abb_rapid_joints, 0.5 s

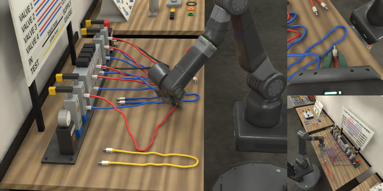R joints -33 33 100 -16 76 157, 410 78 15, -23 -47 -85, -90 44 0, 22. Torso joints 324. Base. Camera 302 1563 1025, 13 -83 -54, -99 -13 -5
MoveAbsJ [-32.5,32.7,99.7,-16.2,75.6,156.8], vmax, fine, tool0;
g_MoveTo 21.6;
Set_torso [323.9];
Set_base [0.0,0.0,0.0];

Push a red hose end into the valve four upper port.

MoveAbsJ [-32.6,31.8,99.2,-16.1,77.1,156.4], vmax, fine, tool0;
g_MoveTo 0.0;
Set_base [0.1,0.0,0.0];
